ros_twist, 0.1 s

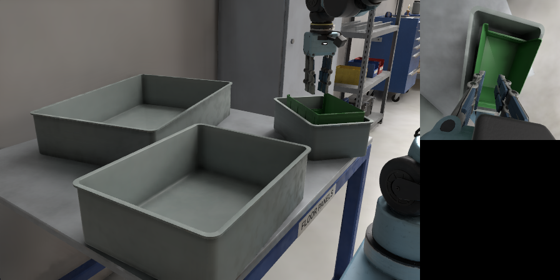R 603 -202 186, -2 -2 -100, -67 -74 3, 30. Camera 185 920 448, 55 -75 -36, -81 -59 0

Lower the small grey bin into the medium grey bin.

twist: {linear: {x: -0.151, y: -0.180, z: -0.020}, angular: {x: 0.06, y: -0.06, z: 0.01}}
gripper: {position: 0.042}
